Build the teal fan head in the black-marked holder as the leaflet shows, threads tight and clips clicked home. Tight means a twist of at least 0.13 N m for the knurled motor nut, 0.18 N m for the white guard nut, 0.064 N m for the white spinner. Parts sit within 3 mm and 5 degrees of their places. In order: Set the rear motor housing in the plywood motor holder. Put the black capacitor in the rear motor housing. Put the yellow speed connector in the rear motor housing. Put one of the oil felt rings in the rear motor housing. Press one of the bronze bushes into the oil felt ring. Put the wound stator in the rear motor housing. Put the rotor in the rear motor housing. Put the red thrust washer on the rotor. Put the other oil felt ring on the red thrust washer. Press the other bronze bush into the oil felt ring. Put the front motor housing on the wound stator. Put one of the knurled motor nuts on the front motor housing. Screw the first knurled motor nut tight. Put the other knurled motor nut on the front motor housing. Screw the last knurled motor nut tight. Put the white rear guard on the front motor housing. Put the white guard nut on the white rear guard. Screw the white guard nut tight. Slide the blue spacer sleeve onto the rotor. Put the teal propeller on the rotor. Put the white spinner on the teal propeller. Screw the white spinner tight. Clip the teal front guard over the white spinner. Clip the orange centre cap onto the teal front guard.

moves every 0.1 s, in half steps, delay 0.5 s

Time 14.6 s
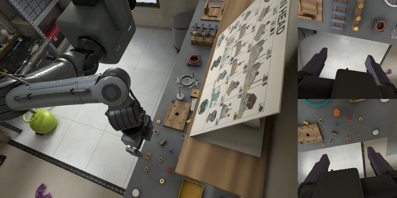C558 R461657304500600500463500407094e388584314 L519646488499600500464500407094e472572548

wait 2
L501500504498500500500
L504500509496500499500
L508500514494500497500
L511500518491500496500e485518526
L512502523488502498500e482524533
L511504527487502495500e483532538
L513506527485502495500e484542544
L515510527483504495500e485550546
L516516525481508494500e487558546
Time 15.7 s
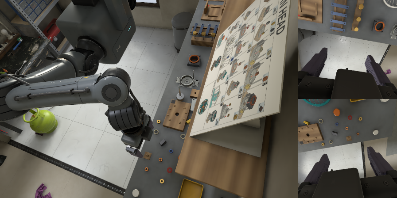C558 R461657304500600500463500407094e388584314 L520646490500600497464497407094e470575553

L515520519481510494500e490562545
L514526513479512494500e496570542
L515530505479516492500e503578539
L515534495479518492500e511580530
L513536482479522492500e520582524
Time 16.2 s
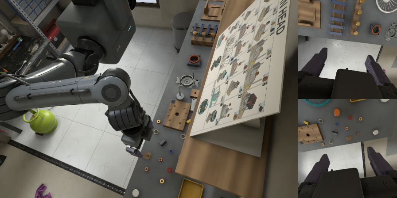C558 R461657304500600500463500407094e388584314 L524648498504598481460484410094e466588565

L514538470481526490500e532582516
L514538458482530488500e537578507
L510536447484532489500e545572498
L507532438486534487500e555568490
L507528432488536486500e559560480
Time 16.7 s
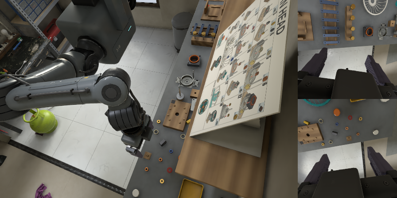C558 R461657304500600500463500407094e388584314 L528657499505592460446469422094e468610575

L503522427491538484500e560550472
L499522427493538484500e561540469
L497516426495538483500e561526465
L493514429499538482500e562514461
L492512435501536482500e556504460
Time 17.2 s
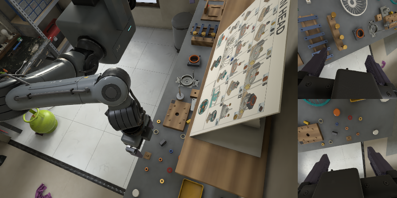C558 R461657304500600500463500407094e388584314 L531666484500584445422466448094e482629573

L491510441501534482500e550500460
L491508448503532482500e546494460
L492506456505528485500e543488463
L492504464505524485500e533488467
L493504470505522487500e526484470
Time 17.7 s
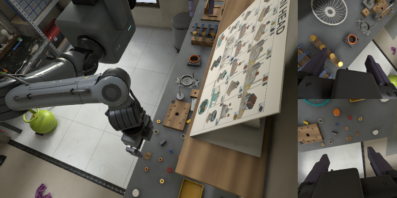C558 R461657304500600500463499407094e388584314 L530671464492582443404479483094e499636563

L494504477504518489500e521486475
L497504481503512492500e516490479
L496504489503508494500e512494490
L499500496501504496500
hold
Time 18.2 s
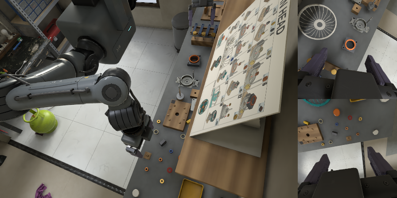C558 R461657304500600500463499407094e388584314 L528673451490585449401495510094e510633553

hold
L500500498
hold
hold
R498500500
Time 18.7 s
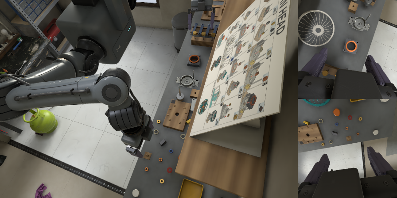C558 R460657304500600500463500407094e388584314 L528674448491587452402500519094e512631550

R496502497500500498500
R493504495503500496500
R489506494503500496500
R489506492503498494500e476514496
R487510492505498493500e470518496
R485514493508498491500e467528492
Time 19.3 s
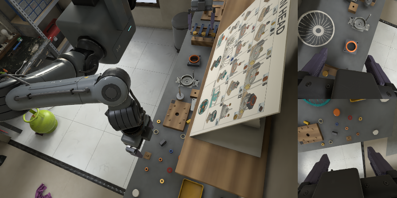C558 R460657304500600500463500407094e387585314 L528674447491587452402500519094e512631550

R485518495508496489500e465536489
R488522498508492489500e464540487
R491526502508492487500e468546488
R497530508509490485500
R504532513511486486500
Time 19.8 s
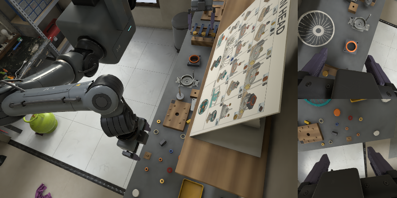C558 R457659302505600504464506407094e380590312 L528674447491587452402500519094e512631550

R511532518511484486500
R518534526511482484500e487564483
R526534535512478482500e497570481
R535532543510476481500e510570481
R544526549507474483500e516562481
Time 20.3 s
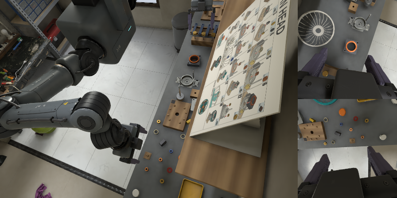C558 R455667302517598514474518405094e371604308 L527674447491587452402500519094e512631550

R549522554506470481500e526562480
R550518560506468481500
R553510565503466482500
R552508569501464484500e552544485
R554500571497464481500e556532486 Le498498500
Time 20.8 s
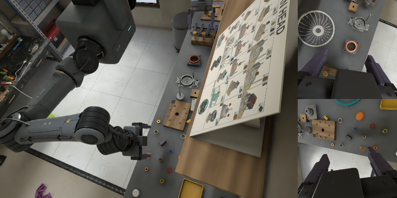C558 R462676312528592528498530405094e371622303 L528674447491587452402500519094e512631550

R550494570495464483500e557520488
R544494569495464485500e561514491
R541490565493466484500e560510493
R535490561493466484500e554500496
R528490558490468486500e549490497
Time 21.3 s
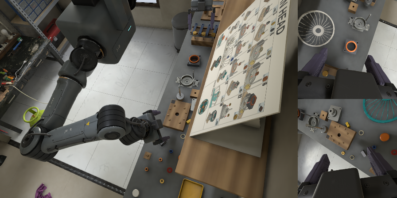C558 R477679330532585541534530411094e384636298 L528674447491587452402500519094e512631550

R523490553490472488500e549488497
R520490546490474490500e547488501
R517492538489478492500e542486502
R512492533491480492500e534486502
R509494528493484495500e528486501
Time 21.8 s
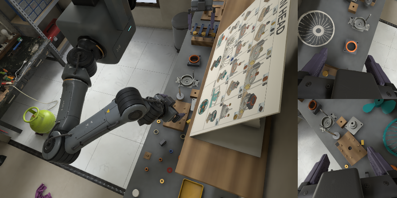C558 R488677348530584546566517426094e400637297 L528674447491587452402500519094e512631549

R509496520493488495500e520486502
R504496513494490497500e516492501
R502496509496494497500e510494502
Re502496500
hold
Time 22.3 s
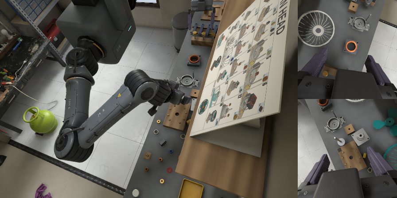C558 R493674360527586544582504442094e411633297 L528674447491587452402500519094e512631550

hold
hold
hold
B499497500
B497488500
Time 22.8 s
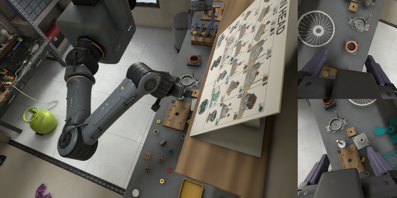C558 R494674362527587542585500447094e414631298 L528674447491587452402500519094e512631549

B495474500
B493462500
B490452500
B488445500
B488442500
B488442499
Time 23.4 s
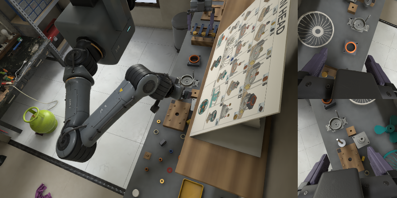C558 R491674358527587542585500447094e411631293 L525674444491587452402500519094e509631545

R502500500500498500500 B489445499
B490451500
B492461500
B494472500
B497485500
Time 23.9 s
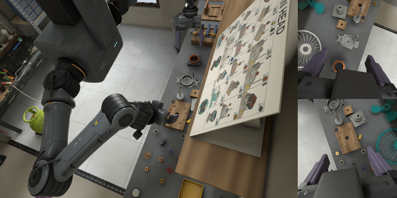C558 R474674332527587542585500447094e394631267 L508674417491587452402500519094e492631519

hold
hold
hold
hold
hold
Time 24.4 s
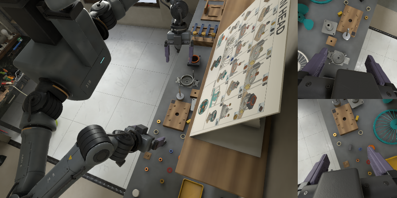C558 R463674314526587542585500448094e383631250 L496674399491587452402500519094e482631502

hold
hold
L504518503504520489488e503488494
L508538503511542476500e510470488
L511550504514560468500e515458474
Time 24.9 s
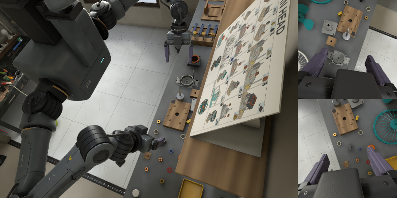C558 R463674315526587542585500448094e383631251 L497674400491587452402500519094e482631502

L515560507517574462500e520462467
L517564509519580463500e522462457
L515564509520582467500e523460451
L515564509522584471500e526470450
L514564511521584475500e525478444
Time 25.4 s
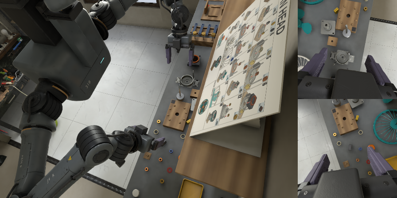C558 R463674315526587542585500448094e383631251 L499681401492591460413512547094e484626499

L512564510522586482500e523476439
L512560510523584486500e524484435
L511550508518568489500e518492444
L507536507513548494500e513502464
L503518505509526498500e508502481
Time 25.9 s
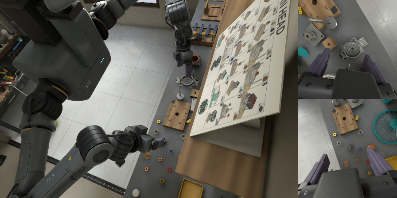C558 R463674315526587542585500448094e383631251 L503700403498599484479516597082e491617485

hold
L500500500
hold
L500504500
L500526500
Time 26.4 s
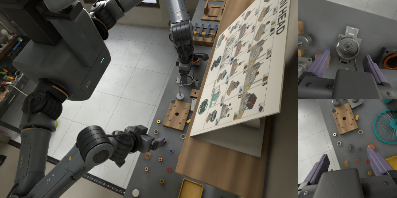C558 R463674315526587542585500448094e383631251 L505711405501600500535500594082e495615473

L500548502
L498552502
L500544500498502498500
L502526500
L500508500500500500500
hold
